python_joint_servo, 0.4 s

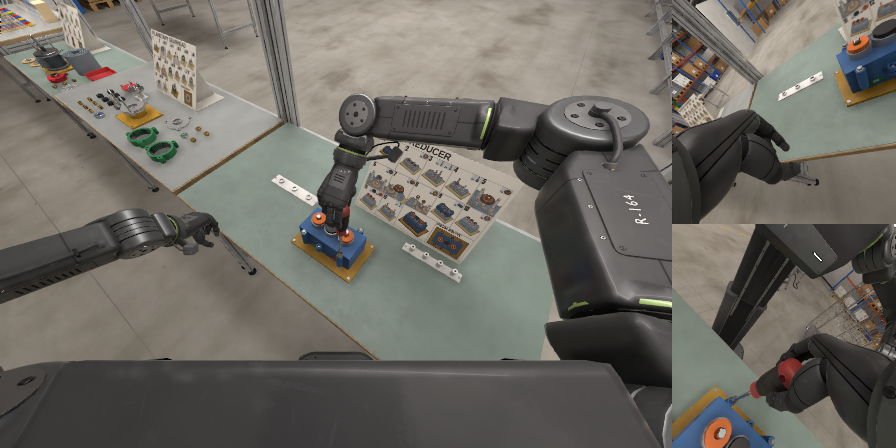R joints 94 22 -101 90 131 -79 -91, 416 -10 1148, 0 0 -100, -88 48 0, 30, tips 12 17 105, 20 60 106, 6 59 105, -8 34 56, -18 33 50. L joints 44 87 -71 127 42 -42 50, 421 323 1043, 0 0 -100, -99 17 0, 10, tips 13 -24 105, 13 -56 106, 5 -37 62, -9 -34 55, -18 -33 50. Torso joints 893. Base. Head 0 56. Camera 125 1 1551, 56 0 -83, 0 -100 0
right.servo_j([1.644, 0.389, -1.757, 1.567, 2.294, -1.384, -1.590])
right.gripper.move(0.030)
right.move_thumb(0.012, 0.017, 0.105)
right.move_index(0.020, 0.060, 0.106)
right.move_middle(0.006, 0.059, 0.105)
right.move_ring(-0.008, 0.034, 0.056)
right.move_little(-0.018, 0.033, 0.050)
left.servo_j([0.764, 1.515, -1.235, 2.214, 0.725, -0.732, 0.880])
left.gripper.move(0.010)
left.move_thumb(0.013, -0.024, 0.105)
left.move_index(0.013, -0.056, 0.106)
left.move_middle(0.005, -0.037, 0.062)
left.move_ring(-0.009, -0.034, 0.055)
left.move_little(-0.018, -0.033, 0.050)
torso.move(0.893)
base.move(0.000, 0.000, 0.000)
head.move(0.000, 0.976)

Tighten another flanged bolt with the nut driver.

right.servo_j([1.695, 0.533, -1.819, 1.760, 2.234, -1.041, -1.162])
right.gripper.move(0.011)
right.move_thumb(0.014, 0.038, 0.099)
right.move_index(0.019, 0.049, 0.103)
right.move_middle(0.005, 0.050, 0.102)
right.move_ring(-0.008, 0.034, 0.054)
right.move_little(-0.018, 0.033, 0.048)
left.servo_j([0.763, 1.513, -1.236, 2.215, 0.719, -0.734, 0.885])
left.move_thumb(0.013, -0.023, 0.105)
left.move_index(0.013, -0.055, 0.106)
left.move_middle(0.005, -0.036, 0.062)
torso.move(0.894)
head.move(-0.002, 0.976)
